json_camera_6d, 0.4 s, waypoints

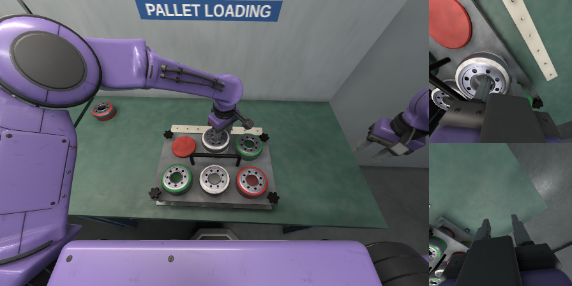R 470 33 516, 0 54 84, 83 48 -30, 48. L 29 -30 617, 0 54 84, 77 -54 35, 39. Base. Head 0 57. Camera 645, 0 -54 -84
{"right": {"position": [0.470, 0.033, 0.516], "rotation": [0.565, -0.695, 0.445, 0.825, 0.476, -0.304], "gripper": 0.048}, "left": {"position": [0.029, -0.030, 0.617], "rotation": [-0.641, -0.647, 0.413, 0.768, -0.539, 0.347], "gripper": 0.039}, "base": [0.000, 0.000, 0.000], "head": [0.001, 0.999]}

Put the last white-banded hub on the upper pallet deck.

{"right": {"position": [0.470, 0.033, 0.515], "rotation": [0.565, -0.696, 0.444, 0.825, 0.476, -0.304], "gripper": 0.048}, "left": {"position": [0.029, -0.021, 0.627], "rotation": [-0.640, -0.648, 0.413, 0.768, -0.536, 0.351], "gripper": 0.028}, "base": [0.000, 0.000, 0.000], "head": [0.001, 0.999]}
